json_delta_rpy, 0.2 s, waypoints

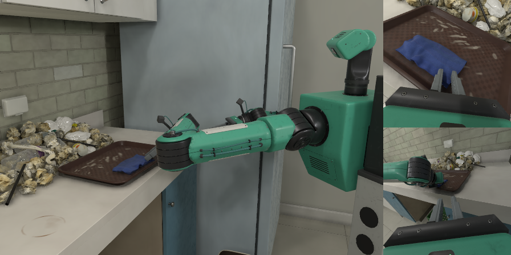R 473 322 105, 27 94 -23, 96 -27 0, 20. L 492 608 23, 30 71 -63, 92 -39 1, 20. Camera -737 995 481, 87 -41 -25, -43 -90 0

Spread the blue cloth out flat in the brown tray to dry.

{"right": {"position": {"x": 0.4, "y": 0.2, "z": -0.4}}, "left": {"position": {"x": 0.5, "y": -0.1, "z": 1.5}, "rotation": {"roll": -0.2, "pitch": 0.1, "yaw": 0.0}, "grip": 0.18}}
